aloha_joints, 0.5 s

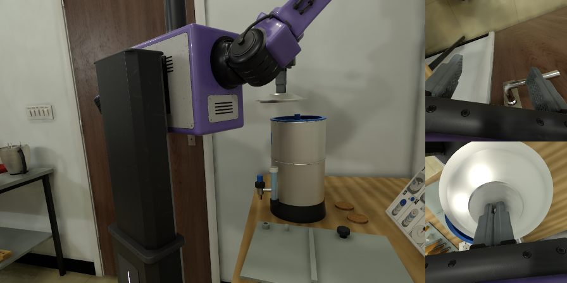R joints 149 38 53 119 105 92 -69, 392 -128 416, 0 0 -100, 98 21 0, 4. L joints 148 110 47 136 -36 -145 89, 325 385 313, 0 0 -100, 0 100 0, 94. Torso joints 846. Base. Camera -399 -571 398, 69 70 -17, 70 -71 -6
[2.583, 1.926, 0.812, 2.366, -0.625, -2.522, 1.557, 1.00, 2.603, 0.656, 0.925, 2.069, 1.825, 1.603, -1.203, 0.05, 0.846, 0.000, 0.000, 0.000]

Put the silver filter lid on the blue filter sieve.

[2.584, 1.916, 0.815, 2.365, -0.619, -2.519, 1.561, 1.00, 2.609, 0.660, 0.926, 2.068, 1.826, 1.611, -1.210, 0.00, 0.846, 0.000, 0.000, -0.130]
